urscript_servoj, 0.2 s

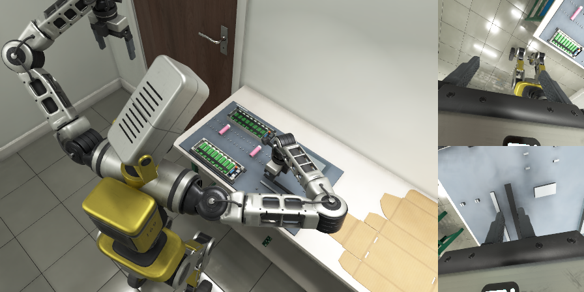R joints 107 73 -118 117 -91 77 -31, 372 -322 60, 0 0 -100, 96 -28 0, 26. L joints 163 44 -126 85 -44 115 -145, 343 283 448, 0 0 -100, 0 -100 0, 110. Torso joints 377. Base. Camera -281 -384 1076, 54 25 -80, 44 -90 2
servoj([1.8651, 1.2671, -2.0559, 2.0445, -1.5843, 1.3486, -0.5334]) # right
rq_move(196) # right
servoj([2.8411, 0.7724, -2.1919, 1.4866, -0.7669, 2.0099, -2.5258]) # left
rq_move(0) # left
set_torso([0.377])
set_base([0.000, 0.000, 0.0000])

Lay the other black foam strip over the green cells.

servoj([1.8291, 1.2811, -2.0697, 2.0191, -1.6162, 1.3148, -0.5649]) # right
servoj([2.8407, 0.7724, -2.1923, 1.4864, -0.7678, 2.0099, -2.5264]) # left
